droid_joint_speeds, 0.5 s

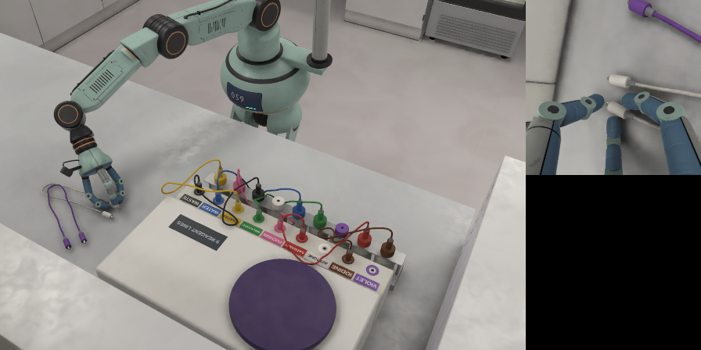R joints 14 71 37 54 68 77, 740 -2 20, 30 68 -67, -26 -61 -75, 25, tips 0 -21 146, 18 10 147, -17 10 146. Torso joints 298. Base. Camera 1342 798 1027, -62 -35 -70, -50 87 1

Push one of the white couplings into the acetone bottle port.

[0.00, 0.00, 0.00, 0.00, 0.00, 0.00, 0.87, 0.000, 0.000, 0.000, 0.006, 0.005, 0.004, -0.002, 0.000, 0.003, 0.000, 0.000, 0.000, 0.000]
